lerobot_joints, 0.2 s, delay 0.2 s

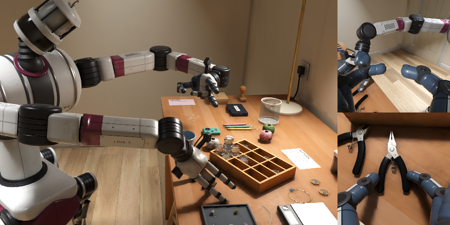R joints 133 -14 72 34 -48 -55 46, 789 216 17, 8 58 -81, 99 -14 0, 44, tips 0 -33 145, 23 95 135, 0 29 146, -23 97 134. L joints 141 81 74 88 3 -78 -4, 628 336 219, 8 -100 0, -100 -8 0, 21, tips 0 20 129, 23 -102 129, 0 -19 131, -23 -103 129. Torso joints 5. Camera 1234 -459 576, -60 70 -39, 76 66 0
{"right_j1.pos": 132.6, "right_j2.pos": -14.3, "right_j3.pos": 72.4, "right_j4.pos": 34.3, "right_j5.pos": -48.4, "right_j6.pos": -55.0, "right_j7.pos": 45.7, "right_grip.pos": 35, "right_thumb_x.pos": 0.0, "right_thumb_y.pos": -33.2, "right_thumb_z.pos": 144.6, "right_index_x.pos": 23.0, "right_index_y.pos": 95.4, "right_index_z.pos": 135.4, "right_middle_x.pos": 0.0, "right_middle_y.pos": 28.6, "right_middle_z.pos": 145.7, "right_ring_x.pos": -23.0, "right_ring_y.pos": 97.0, "right_ring_z.pos": 134.1, "left_j1.pos": 141.4, "left_j2.pos": 81.0, "left_j3.pos": 74.2, "left_j4.pos": 88.2, "left_j5.pos": 2.8, "left_j6.pos": -78.4, "left_j7.pos": -3.6, "left_grip.pos": 17, "left_thumb_x.pos": 0.0, "left_thumb_y.pos": 20.0, "left_thumb_z.pos": 128.8, "left_index_x.pos": 23.0, "left_index_y.pos": -102.4, "left_index_z.pos": 128.9, "left_middle_x.pos": 0.0, "left_middle_y.pos": -18.7, "left_middle_z.pos": 130.9, "left_ring_x.pos": -23.0, "left_ring_y.pos": -102.5, "left_ring_z.pos": 129.2, "t1.pos": 5.2}

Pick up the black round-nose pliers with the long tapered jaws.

{"right_j1.pos": 132.5, "right_j2.pos": -14.4, "right_j3.pos": 72.3, "right_j4.pos": 34.2, "right_j5.pos": -48.4, "right_j6.pos": -54.9, "right_j7.pos": 45.6, "right_grip.pos": 31, "right_thumb_x.pos": 0.0, "right_thumb_y.pos": -29.9, "right_thumb_z.pos": 144.6, "right_index_x.pos": 23.0, "right_index_y.pos": 93.3, "right_index_z.pos": 136.3, "right_middle_x.pos": 0.0, "right_middle_y.pos": 27.3, "right_middle_z.pos": 145.7, "right_ring_x.pos": -23.0, "right_ring_y.pos": 95.5, "right_ring_z.pos": 134.8, "left_j1.pos": 141.4, "left_j2.pos": 81.0, "left_j3.pos": 74.2, "left_j4.pos": 88.1, "left_j5.pos": 2.8, "left_j6.pos": -78.4, "left_j7.pos": -3.6, "left_grip.pos": 17, "left_thumb_x.pos": 0.0, "left_thumb_y.pos": 19.9, "left_thumb_z.pos": 128.9, "left_index_x.pos": 23.0, "left_index_y.pos": -102.1, "left_index_z.pos": 129.4, "left_middle_x.pos": 0.0, "left_middle_y.pos": -18.8, "left_middle_z.pos": 130.9, "left_ring_x.pos": -23.0, "left_ring_y.pos": -102.9, "left_ring_z.pos": 129.1, "t1.pos": 5.0}
